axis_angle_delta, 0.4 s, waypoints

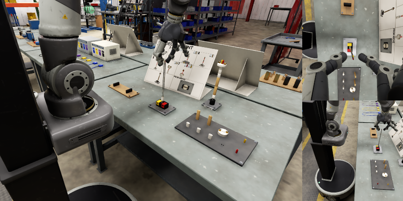R 508 37 264, 4 26 -96, 99 8 7, 28, tips 0 -27 176, 30 122 159, 0 25 178, -30 123 159. Camera -52 -535 504, 56 66 -50, 77 -64 2

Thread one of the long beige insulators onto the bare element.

position: 0.3 -3.0 0.3; gripper: 2.8; thumb: 0.0 0.0 0.0; index: 0.0 0.2 -0.2; middle: 0.0 0.0 0.0; ring: 0.0 0.2 -0.2
